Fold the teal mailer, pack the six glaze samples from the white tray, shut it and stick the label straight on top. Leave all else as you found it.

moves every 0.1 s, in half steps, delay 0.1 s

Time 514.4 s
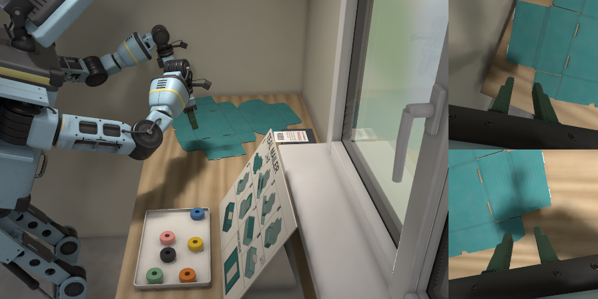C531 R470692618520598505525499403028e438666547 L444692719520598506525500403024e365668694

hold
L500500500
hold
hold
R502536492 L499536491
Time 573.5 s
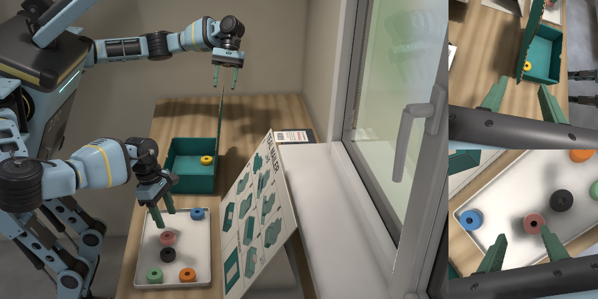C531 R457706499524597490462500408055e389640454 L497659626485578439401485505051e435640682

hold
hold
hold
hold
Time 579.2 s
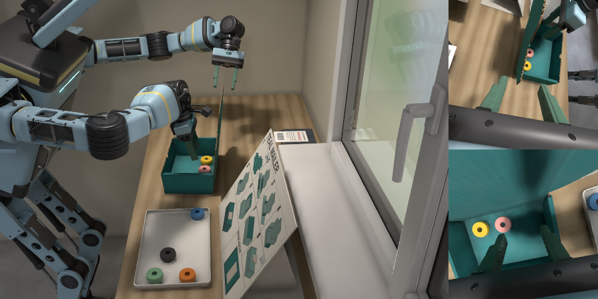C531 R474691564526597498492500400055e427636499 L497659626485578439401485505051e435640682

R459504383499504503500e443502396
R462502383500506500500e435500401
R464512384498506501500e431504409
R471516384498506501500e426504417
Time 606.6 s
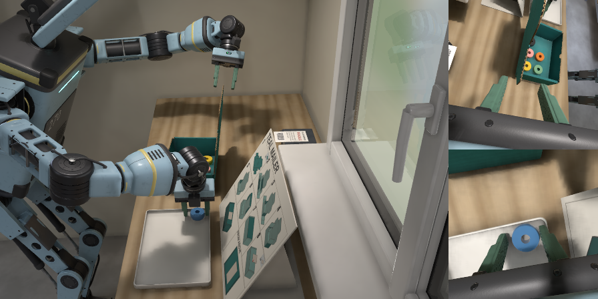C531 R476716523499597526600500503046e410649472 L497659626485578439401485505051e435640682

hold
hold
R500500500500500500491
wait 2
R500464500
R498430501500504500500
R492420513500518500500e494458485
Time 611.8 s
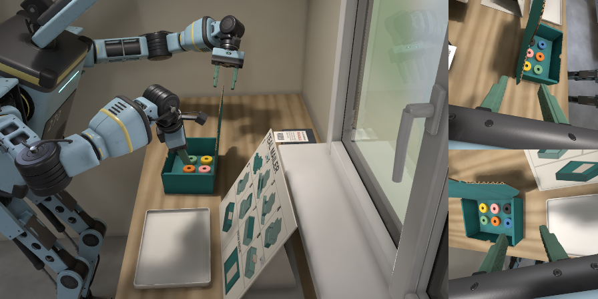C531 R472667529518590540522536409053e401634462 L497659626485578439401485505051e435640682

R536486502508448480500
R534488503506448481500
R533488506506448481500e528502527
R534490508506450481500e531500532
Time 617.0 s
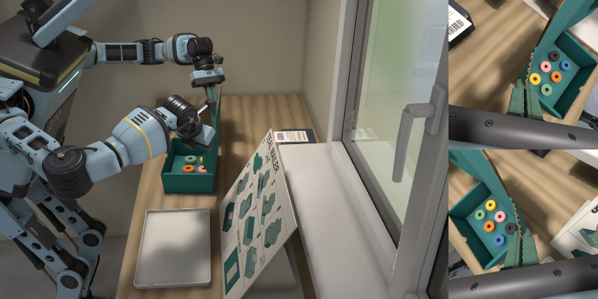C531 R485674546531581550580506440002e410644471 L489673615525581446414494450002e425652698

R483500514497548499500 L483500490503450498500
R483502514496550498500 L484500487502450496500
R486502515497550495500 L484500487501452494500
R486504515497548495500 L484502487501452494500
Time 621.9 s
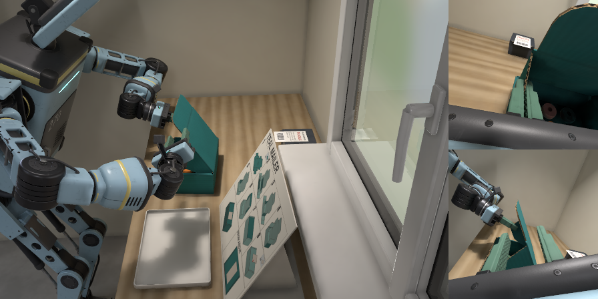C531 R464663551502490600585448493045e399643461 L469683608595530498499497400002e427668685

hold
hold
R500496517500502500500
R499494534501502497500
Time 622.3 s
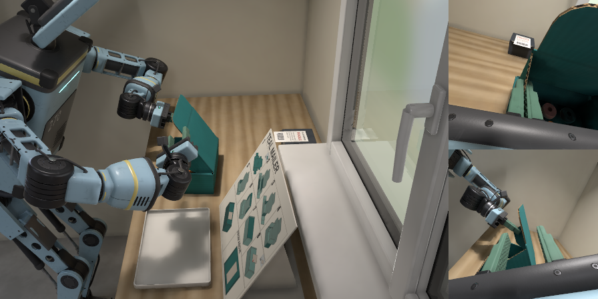C531 R464663551497489599584445496045e401644463 L469683608595530498499497400002e427668685

R499494544
R498496540
R500496524
hold
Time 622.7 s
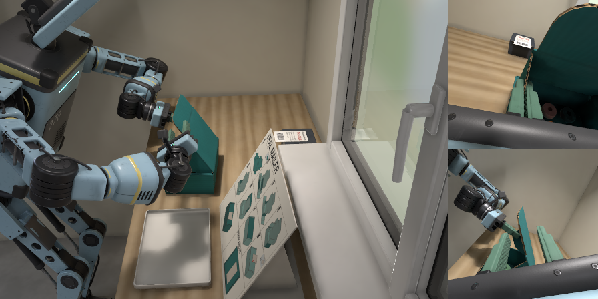C531 R464662559498488599583444496045e404644465 L469683608595530498499497400002e427668685

hold
hold
R500500500500500500460
R500500500500500500460
R500500500500500500460
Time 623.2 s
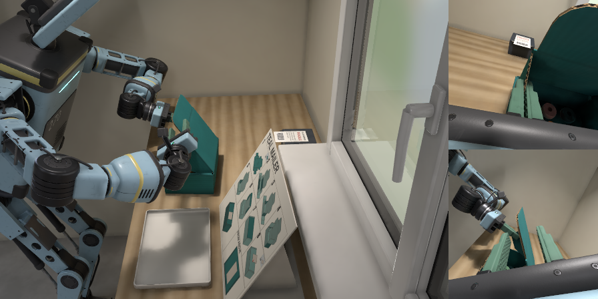C531 R464661560498488599583444495036e404644465 L469683608595530498499497400002e427668685

R500500500500500500471
hold
hold
hold
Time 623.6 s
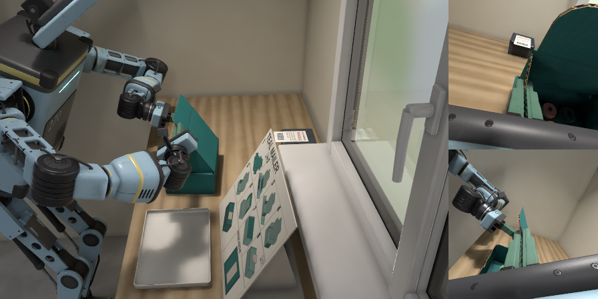C531 R464661560497489599583444496002e404644465 L469683608595530498499497400002e427668685

hold
R500498500500502500500
L500502500500500500529
R502500499
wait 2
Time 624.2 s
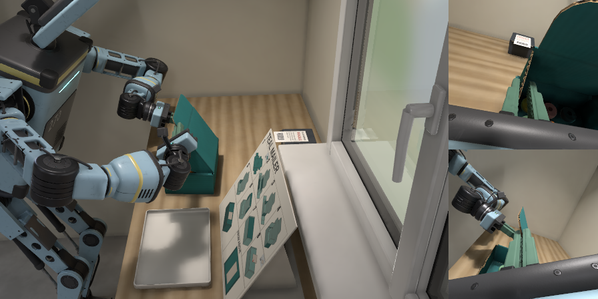C531 R464661560498489599583444495002e404644465 L469684608595530498499497400021e427668685

R500502500499500496500 L497498499499500503500
R496506501499500474500 L473490496501500512500
R488512501498500451500 L448480499500500522500
R487516502496500437500 L446478520501500533500e503484508
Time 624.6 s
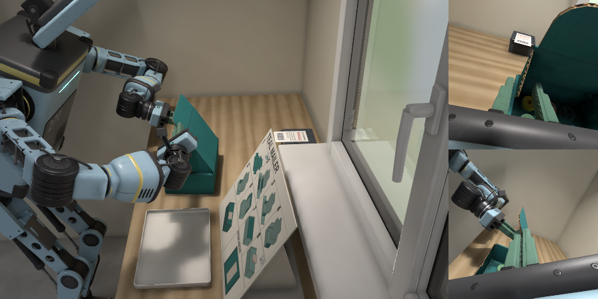C531 R463661560497489599578438496002e404645465 L466683608594534498499497400031e427668684

R488518501496500435500 L458480545504502538500
R493520500496500435500 L488482574513506530500
R494520499496500435500 L518486587523512516500
R497522499496500435500e497510499 L544490574536522500500
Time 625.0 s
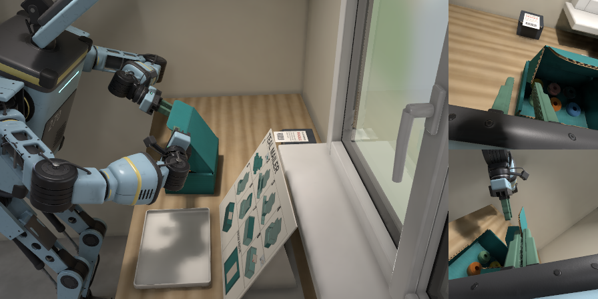C531 R461665560493494600542409498002e403648464 L458678616583555498497502400031e425663692

R498522501496500435500e497508499 L555496549544530487500
R496526501496500435500e494512499 L563498535547532480500
R493528500496500435500 L563498532549532479500
R491532501496500435500 L561498533549534479500
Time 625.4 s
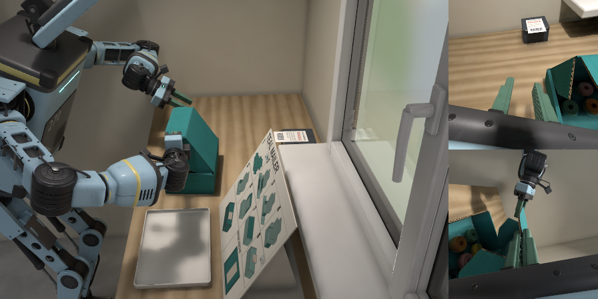C531 R460669560492500600495400500002e402651464 L469677628587550498479532408031e418654707

R488534501496502435500 L563498532547534480500
R488536501495502436500 L567498527547534480500e478474527
R490538500496500437500 L570502518549534479500e489476515
R490540500498500436500 L577504506546534478500e499484503
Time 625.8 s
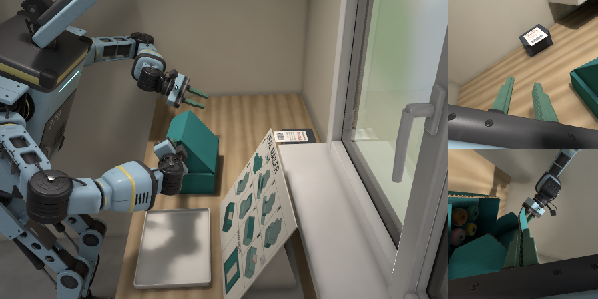C531 R457676560494507600449414503002e399655463 L483677635592538491466566433031e412649714

R490542500496500435500 L581506495544532480500e512490492
R491544501496502437500 L591510481544532482500e527494476
R490546500497502442500 L602510472544532482500e538492464
R491544501498500451500 L607510465542532481500e548492450
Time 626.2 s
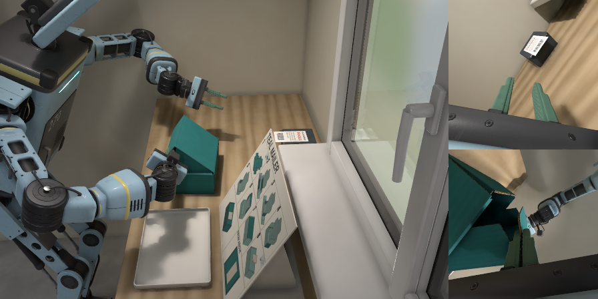C531 R455685560498511599416447504002e395661462 L500678634594529480466588468031e415646712

R491542501497500463500 L600512466541528482500e548494446
R488536501499500484500 L561508475525518488500e531496464
R486530500499500503500 L521502488e511498485
R488518501500502507500 Le502502496
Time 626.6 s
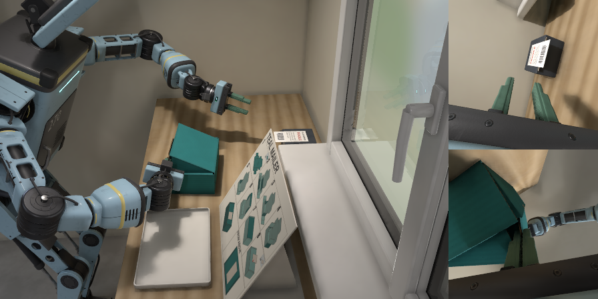C531 R453694561501513599405470505002e392666462 L520680628592524469475597500031e423644703

hold
hold
hold
hold
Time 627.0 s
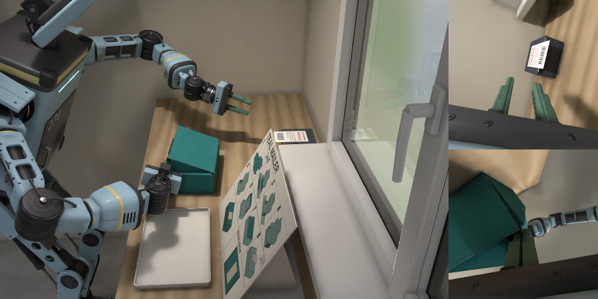C531 R452695561502512599405468506002e391667462 L520680627592524469475597500031e424645702

hold
R497506499498498504515
R497506499498498504510
hold
hold
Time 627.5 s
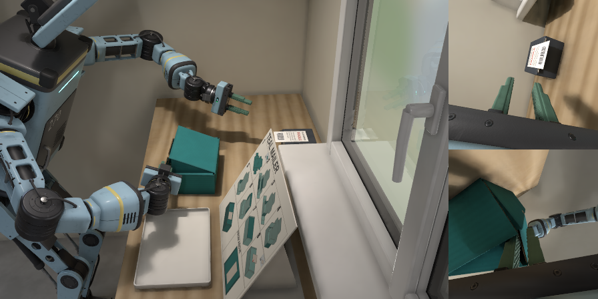C531 R451696561501513599406467505012e391667462 L520680627592524469475597500031e424645702

R499498488
R500494464
R501484456491504494500
R506470467476508483500 L500500500
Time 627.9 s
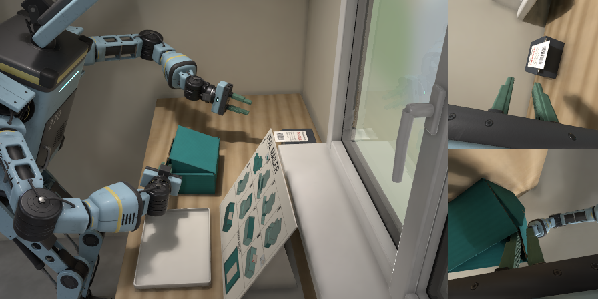C531 R451696557501513599406467505012e390666461 L520680627592524469475597500031e424645702

R511458485465510473500
R514452495457512469500
R514454503453512467500
R516454506451510468500e516404491
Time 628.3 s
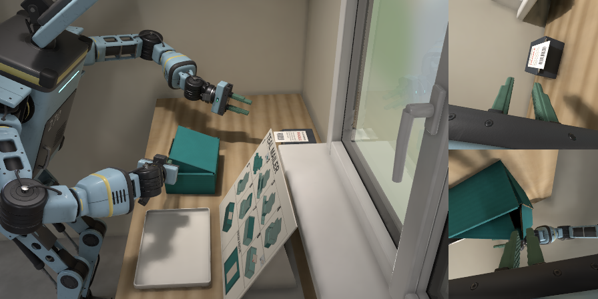C531 R453688553512535593403487518012e387653455 L520680627592524469475597500031e424645702

R520462525448506477500
R525476551445502487500
R529490575443498498500
R531500588440496505500
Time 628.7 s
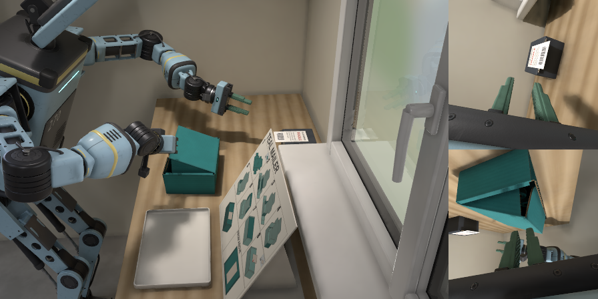C531 R457680558524564573403512522012e397632459 L520680627592524469475597500031e424645702

R529516585442496508500e605424636
R521534570452498508500e582452631
R513534544467498505500e551476596
R505518518485500503500e522490546
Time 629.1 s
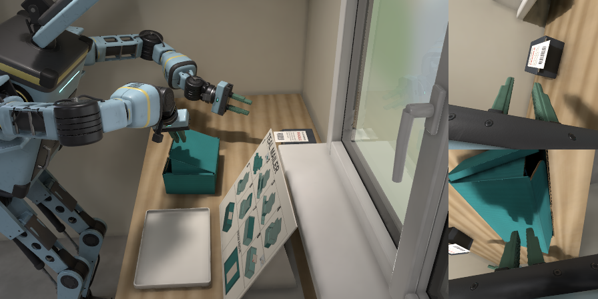C531 R463683576519589542402515513012e419617485 L520680628592524469475597500031e424645702

Re504498509
hold
hold
R499518503495496506513
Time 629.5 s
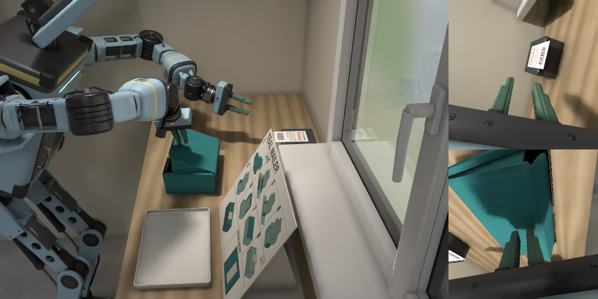C531 R464686578518592536402514512012e422616491 L520680627592524469475597500031e424645702

R501536504488494511500
R501546504486494515500
R501548504486496515500
R501548504486496515500
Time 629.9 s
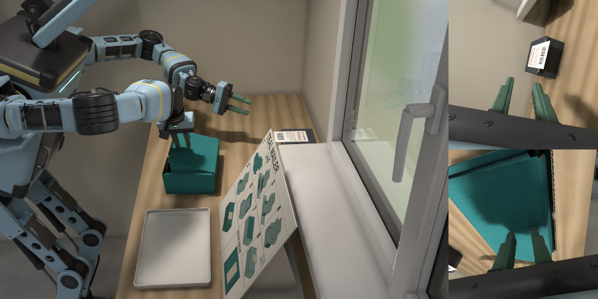C531 R464691579510595530401508508025e424619496 L520680627592524469475597500031e424645702

R501544504485494513500 L505502494
R501528502 L529512461
R503506501497500502500 L553526425
R511470498493500500500 L559540413
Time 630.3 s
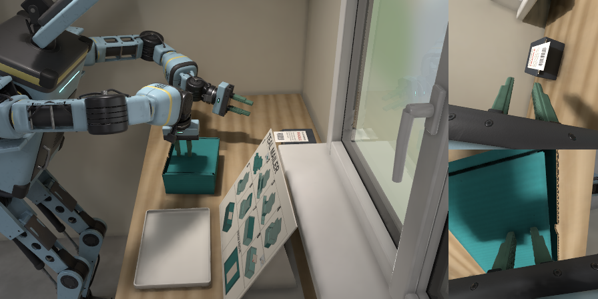C531 R464699579501598521400500505025e428623503 L522681625592524469475597500031e426646699

R521436498487500499500 L556550426
R528416495482500498500 L541562457
R534418486479500497500e495446539 L523568484e507542454
R536428471479500497500 L511548498e501524477
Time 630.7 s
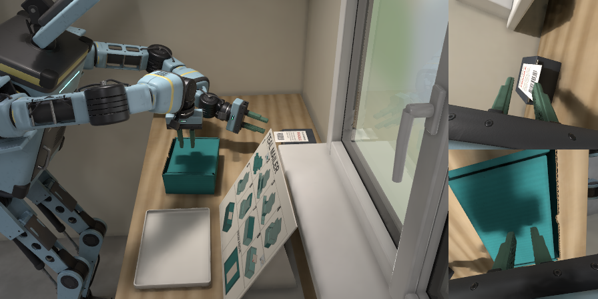C531 R468688578501599512400500505025e428617508 L534691609592524469475597500031e434654680

R531444452482500498500 Le500508493
R516468428 L500502500501500502500
R503488416
R498500443 L500500500
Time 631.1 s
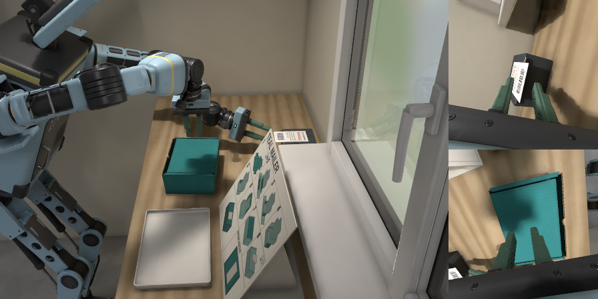C531 R474676569502600500400502505025e426609508 L535697609592524469474597500031e434657677

R499502481
hold
hold
hold
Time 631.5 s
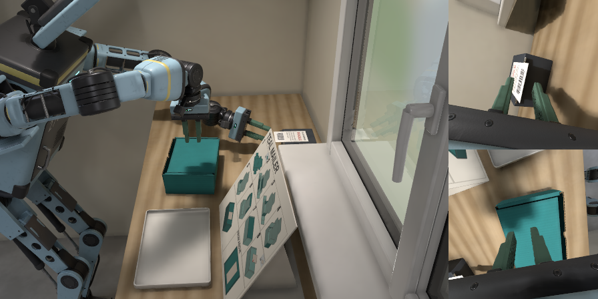C531 R474676561502600500400502505025e424609502 L535697609592525469474597500031e434657678

hold
L501500497
hold
hold
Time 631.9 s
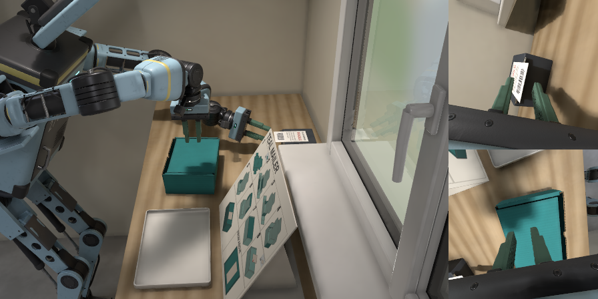C531 R474676561502600500400502505025e424609502 L535697609592525469474597500031e434657677

hold
L512500499
L522502500
L526504499
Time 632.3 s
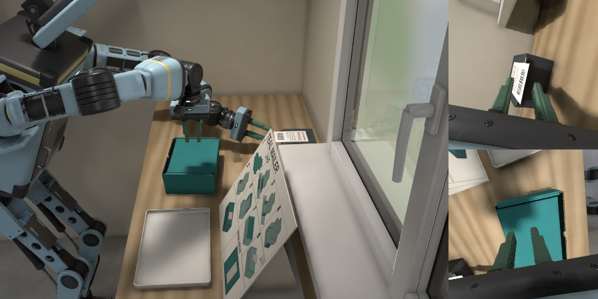C531 R473676561502600500400502505025e424609502 L537697609592525469474597500031e434657676

L526504499
L526504499
L522502500
L513502501
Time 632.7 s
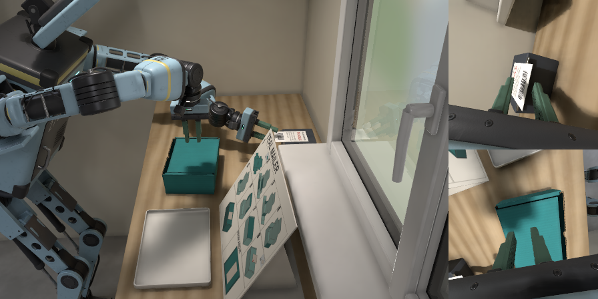C531 R474676561502600500400502505025e424609502 L543699608592525469474597500031e435658671

L504500499
hold
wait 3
L501500502
L499500503
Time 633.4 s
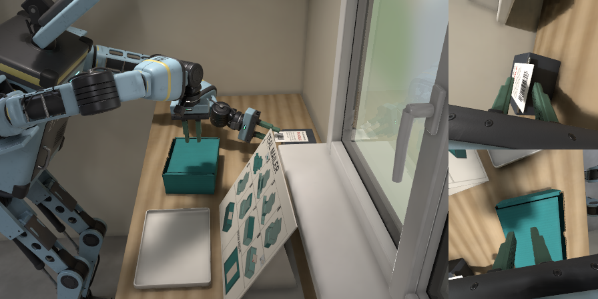C531 R474676561502600500400502505025e424609502 L544699608592525469474597500031e436659670

hold
hold
hold
L500500500500500500469
hold
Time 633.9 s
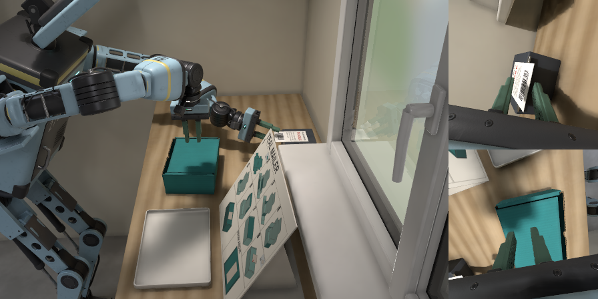C531 R474676561502600500400502505025e424609502 L544699609592525469474597500031e436659670

hold
hold
L500504500
hold
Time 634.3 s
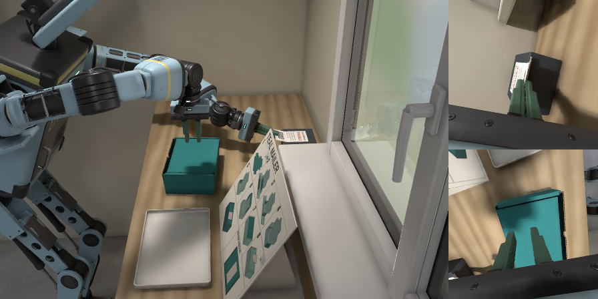C531 R474676561502600500400502505025e424609502 L544698609592524469474597500000e436659670

R500500500
hold
hold
L498488501
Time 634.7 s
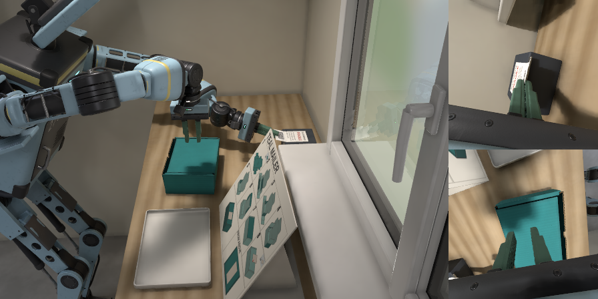C531 R473676561502600500400502505025e424609502 L544698609592524469475597500000e436659670

L494470499
L483448500
L466440499
L447442490500502500500
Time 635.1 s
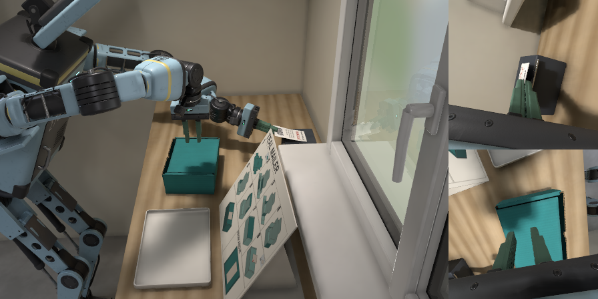C531 R474676561502600500400502505025e424609502 L542692609592525469474597500000e436654673

L430452475e492460542
L410468460500502500500e493472532
L393482447500504500500e491488523
L386490443500504500500e495498513
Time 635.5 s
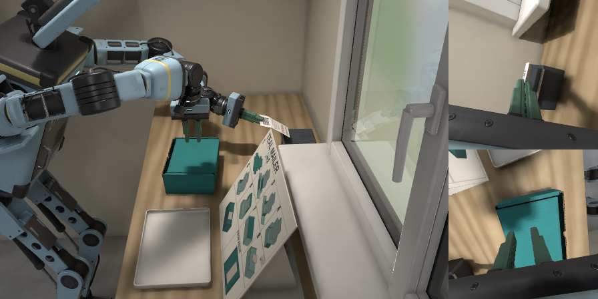C531 R474676561502600500400502505025e424609502 L527682604591525468474597501000e435646682

L384488441500504500500e499500503
L384490441500504500500e503504493
L384488441499504498500e506506484
L385494445499504498500e507512476
